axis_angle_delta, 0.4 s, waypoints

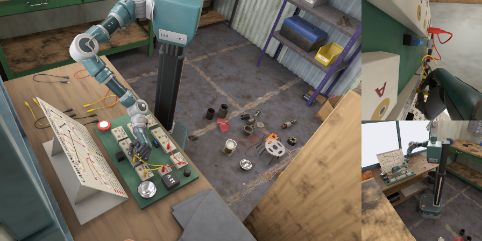R 622 0 833, 80 -29 -53, 36 93 3, 1, tips 18 35 107, 18 56 108, 7 46 62, -10 43 55, -22 42 51. Base. Camera 1211 182 1791, -67 -3 -74, -19 97 14

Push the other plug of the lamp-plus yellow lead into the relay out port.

position: 0.1 -0.1 0.2; rotation: 0.01 -0.87 -0.49 0.1; gripper: 0.0; thumb: 0.1 1.7 -1.0; index: 0.4 -1.6 -1.1; middle: 0.0 0.0 0.0; ring: 0.0 -0.1 0.0; little: 0.0 0.0 0.0
base: 0.0 0.0 0.0
